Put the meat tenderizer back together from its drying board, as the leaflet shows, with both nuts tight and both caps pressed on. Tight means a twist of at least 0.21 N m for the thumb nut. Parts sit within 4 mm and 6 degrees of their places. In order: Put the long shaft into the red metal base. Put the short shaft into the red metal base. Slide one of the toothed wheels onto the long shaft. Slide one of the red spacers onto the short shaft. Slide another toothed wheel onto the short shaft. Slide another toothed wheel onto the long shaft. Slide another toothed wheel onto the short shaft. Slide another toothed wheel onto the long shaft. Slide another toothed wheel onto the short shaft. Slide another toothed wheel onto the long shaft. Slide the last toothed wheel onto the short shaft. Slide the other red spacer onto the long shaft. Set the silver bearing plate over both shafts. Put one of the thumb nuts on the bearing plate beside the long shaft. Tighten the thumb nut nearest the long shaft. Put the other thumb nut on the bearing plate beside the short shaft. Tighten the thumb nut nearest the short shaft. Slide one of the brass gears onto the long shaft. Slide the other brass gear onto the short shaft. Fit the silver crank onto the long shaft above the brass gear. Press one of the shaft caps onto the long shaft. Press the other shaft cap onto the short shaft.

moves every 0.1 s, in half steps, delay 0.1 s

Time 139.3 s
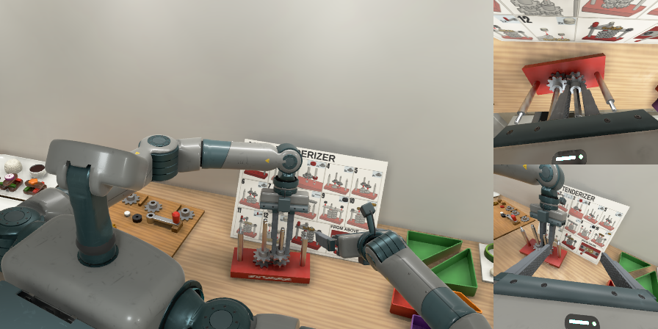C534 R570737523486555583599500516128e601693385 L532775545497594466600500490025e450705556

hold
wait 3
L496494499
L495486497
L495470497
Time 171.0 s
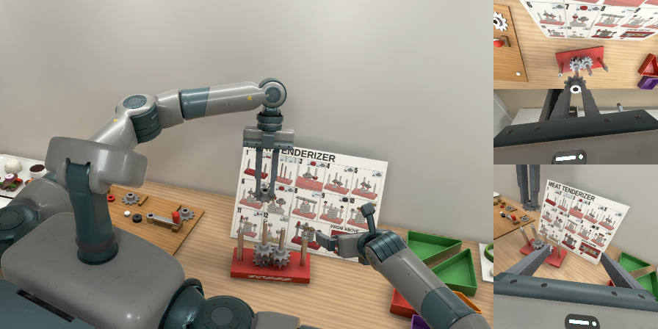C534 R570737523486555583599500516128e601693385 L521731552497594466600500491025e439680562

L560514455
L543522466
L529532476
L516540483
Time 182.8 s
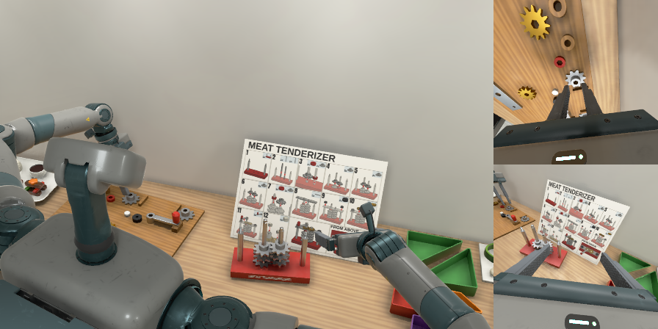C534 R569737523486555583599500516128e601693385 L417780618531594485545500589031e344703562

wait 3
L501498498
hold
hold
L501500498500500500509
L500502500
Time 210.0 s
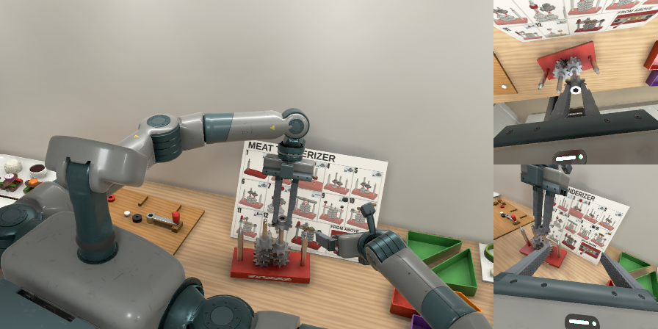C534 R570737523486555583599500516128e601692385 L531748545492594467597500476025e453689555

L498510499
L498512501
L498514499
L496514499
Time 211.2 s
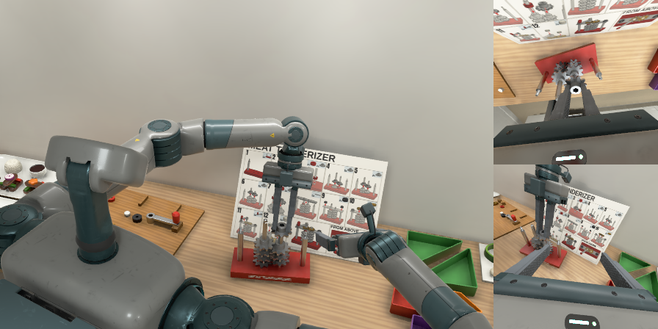C534 R570737523486555583599500516128e601692385 L531754545492594467597500476025e453693555

hold
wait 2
L498500499
L498502499
L496508499
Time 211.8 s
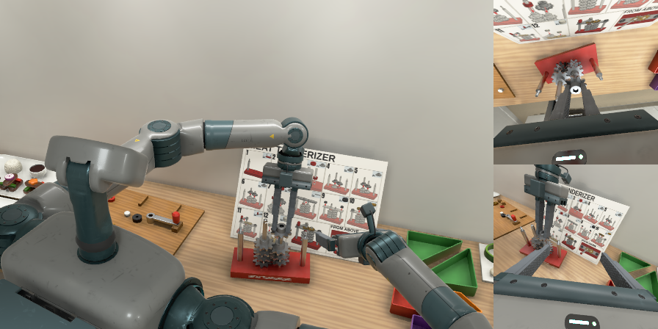C534 R570737523486555583599500516128e601692385 L531755545492594467597500477025e452693555

L496514499
L496520499
L496524499
L496528499
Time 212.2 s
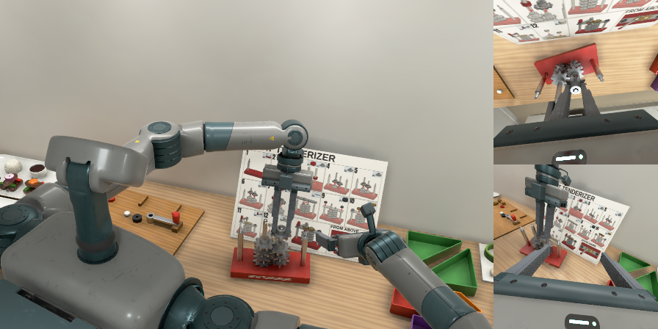C534 R570737523486555583599500516128e601692385 L531757545492594467597500476025e452695555

L498530499
L498528499e509510494
Re501506504 L498524501
L496516501
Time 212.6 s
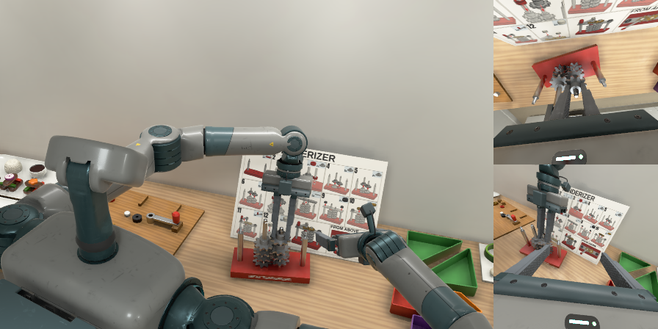C534 R570737523486555583599500516128e601692385 L531762545492594467597500477025e452697555

L496510501
hold
hold
hold
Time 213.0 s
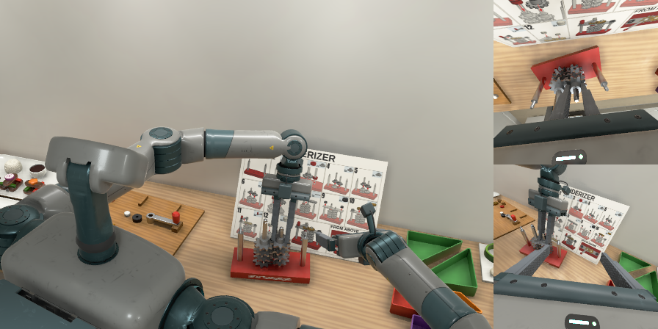C534 R570737523486555583599500516128e601693385 L531764545492594467597500476025e452698555

L496498499500500500515
L496498499500500500506
hold
hold
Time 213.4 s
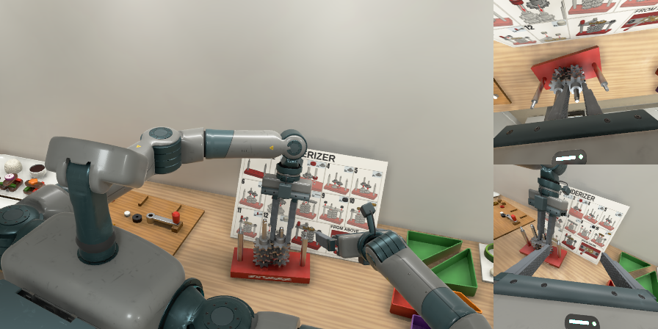C534 R570737523486555583599500516128e601693385 L531764545492594467597500476031e452698555

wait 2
Re501510502 L498494499
L499486498
L499472498
L499454498
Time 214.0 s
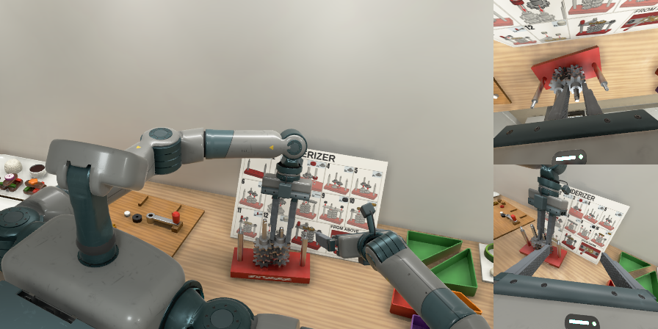C534 R570737523486555583599500516128e601694385 L531764545492594467597500477031e452699555

L497438497
L497424497
L496412499
L492406502500496500500
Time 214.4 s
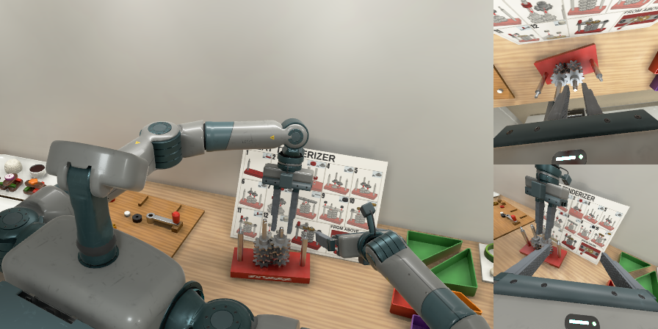C534 R570737523486555583599500516128e601694385 L531754545492594467597500476031e453694555

L485408506500492500500
L472418512500486500500
L457434518500480500500
L444452523500474500500
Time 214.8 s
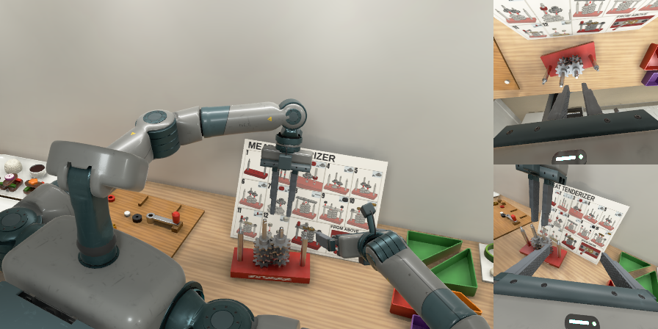C534 R570737523486555583599500516128e601694385 L529741546494594467598500481031e451687555

L433470528500468500500
L426486532500462500500
L419496538500458500500
L413502540498456501500
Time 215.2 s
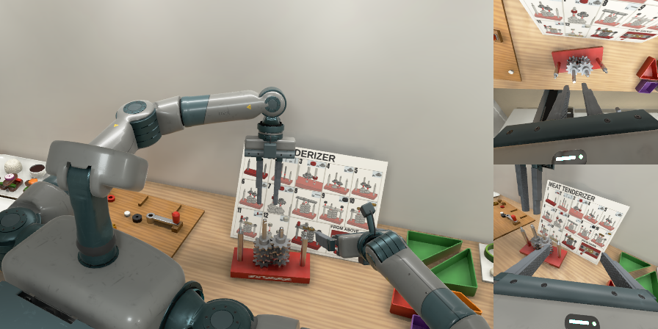C534 R570737523486555583599500516128e601694385 L520736551500594467600500499031e438684562

L409504541498454501500e385504541
L408506541498454501500
L406508542500454500500
L404510544500454500500
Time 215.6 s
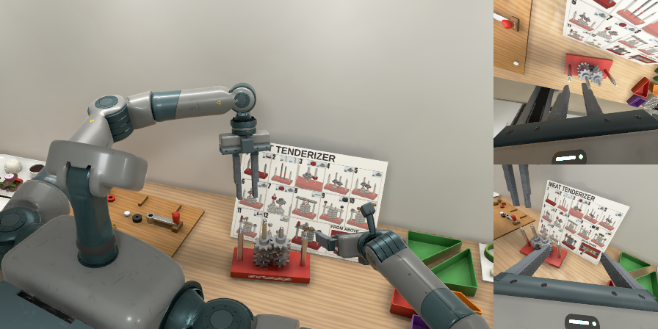C534 R570737523486555583599500516128e601694385 L506737557508594467597500523031e420685569

L401514547500454500500
L399518550498454501500
L396524551498454501500
L394528551498454501500
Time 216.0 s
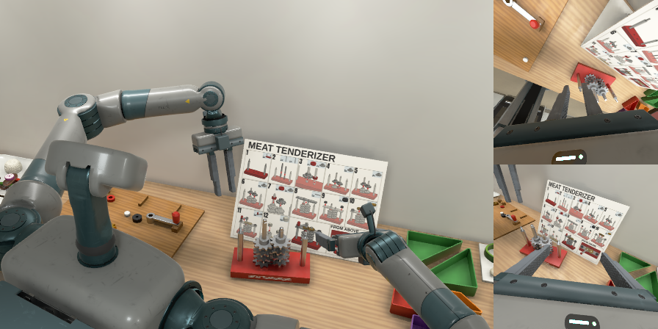C534 R570737523486555583599500516128e601694385 L492740565516594471588500547031e400686573

L389530548500454500500e370514495
L387532549500454500500
L387532549500454500500
L387532549500454500500
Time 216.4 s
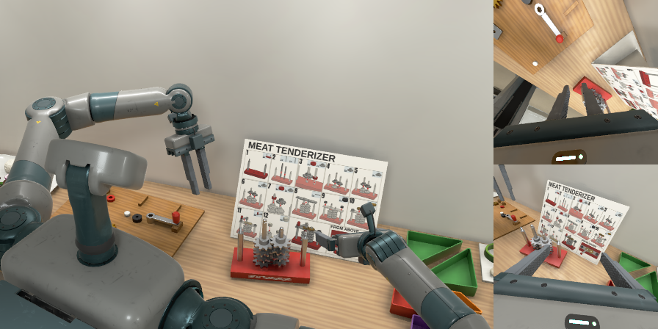C534 R570737523486555583599500516128e601694385 L475744573523594475574500567031e379689573

L386534553500454500500
L382534554500454500500
L383534558500456500500
L387534557500460500500e403512464
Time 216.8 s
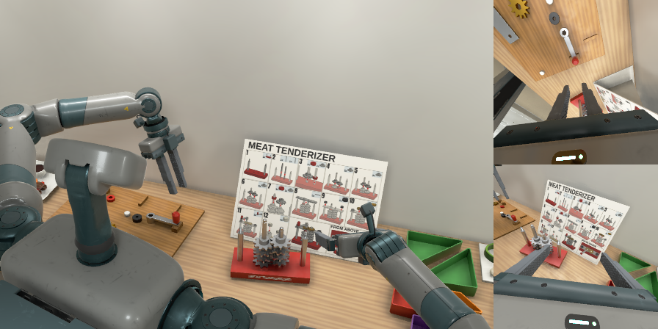C534 R570737523486555583599500516128e601694385 L458750581529594482555500584031e359692569

Re501504504 L392534560500464500500
L395536563501470502500e427510466
L395538565500474500500
L393538564500480500500
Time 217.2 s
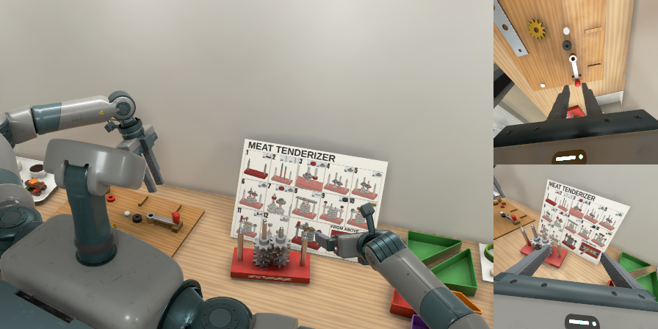C534 R569737523486555583599500516128e601694385 L441756591532594487538500593031e344694562

L393540564500482500500
L397538565501486502500
L398536567501488502500
L398534569501488502500
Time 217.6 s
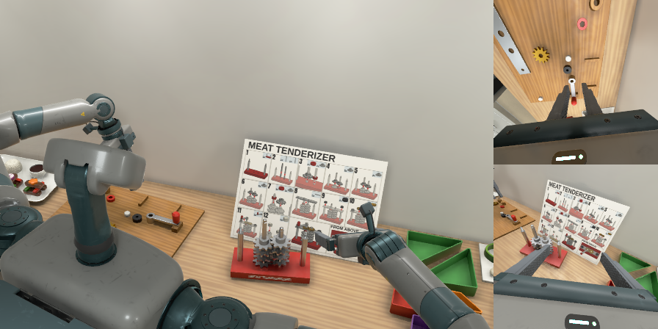C534 R569737523486555583599500516128e601694385 L425762602533594490529500596031e335697557

L402534566502488499500
L411536561502490499500
L423538554502492499500
L438538546501494502500
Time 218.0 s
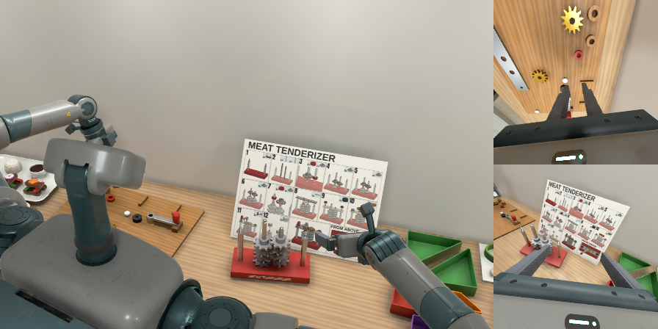C534 R569737523486555583599500516128e601694385 L410768612534594492523500597031e331699554

L454540535501494502500
L467542525
L481544513e505508505
Re501506504 L489542507
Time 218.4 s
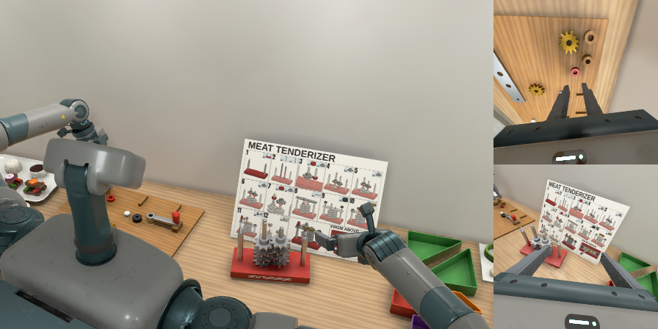C534 R569737523486555583599500516128e601694385 L403775618533594493520500598031e330701554

L496538501e507508504
L499530498
L499526496
L499516498
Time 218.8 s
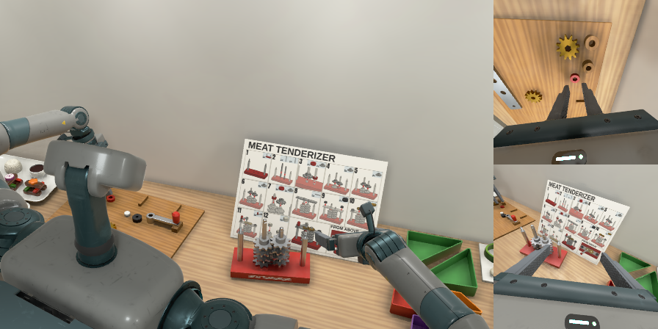C534 R569737523486555583599500516128e601694385 L402781618533594493520500598031e331702554

hold
hold
L499500498
hold
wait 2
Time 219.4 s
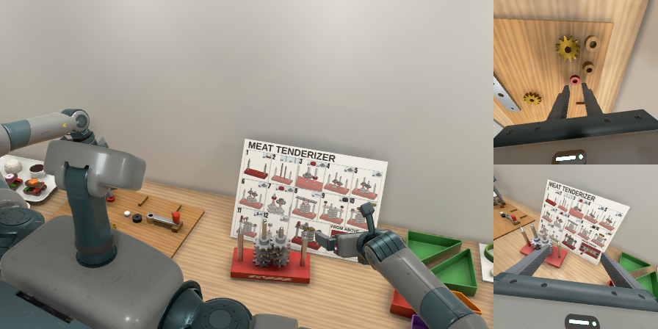C534 R569737523486555583599500516128e601694385 L402782618533594493520500598031e331703555

hold
L501498498
hold
L503498497
L501498498
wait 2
L499500498500500500507
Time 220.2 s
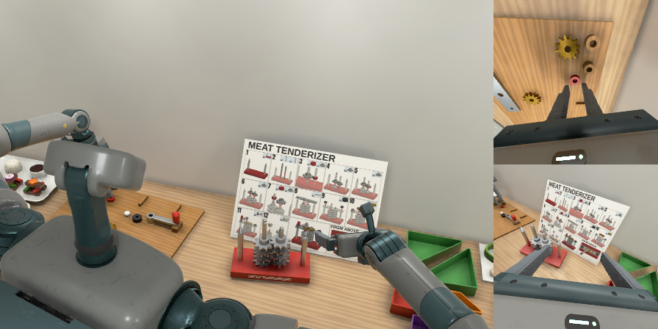C534 R569737523486555583599500516128e601694385 L402783618533594493520500598031e331703555

L498502499
L498508499
L496514499
L498520499
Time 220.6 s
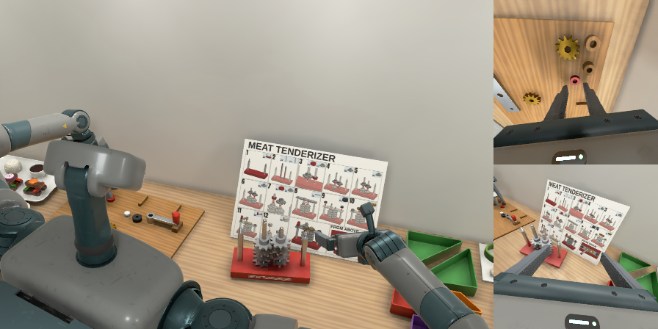C534 R569737523486555583599500516128e601694385 L402783618533594493520500598038e331704555

L498522499
L498522499
L498518499
L497514497502498499500
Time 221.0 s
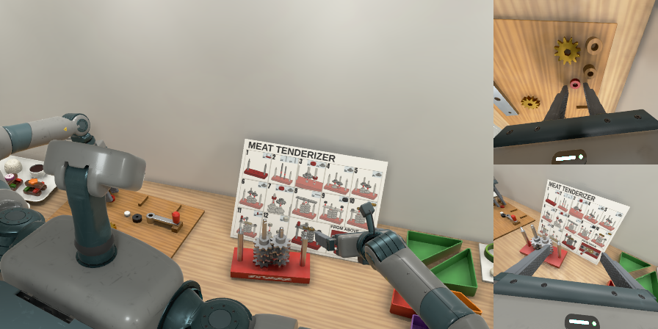C534 R569737523486555583599500516128e601694385 L402787619533594493520500598038e332705555

hold
L497504497
L499500498500500500500
L499500498
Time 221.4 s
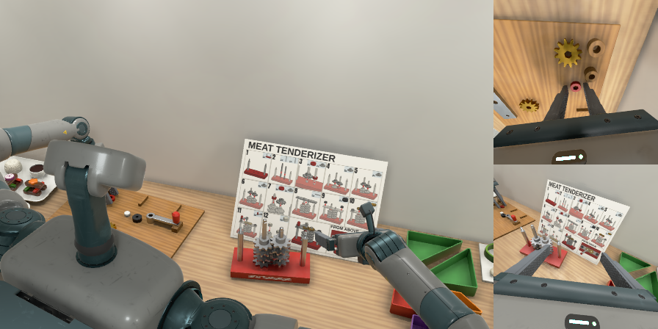C534 R569737523486555583599500516128e601694385 L401789618533594494519500598038e332706555

hold
hold
hold
L499498498500500500462
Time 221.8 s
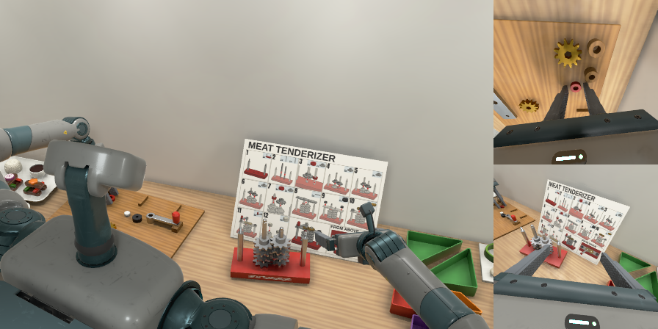C534 R569737523486555583599500516128e601694385 L401789619533594493520500598038e332706555

hold
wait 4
L499496498
L499492498
L499484498
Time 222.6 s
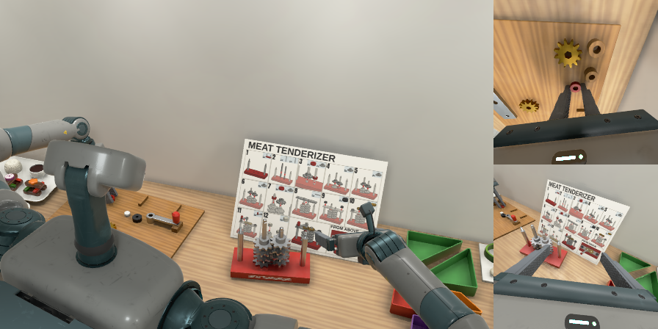C534 R569737523486555583599500516128e601694385 L401789619533594493520500598025e332706555

L499476496
L499466496
L499456496
L499440498
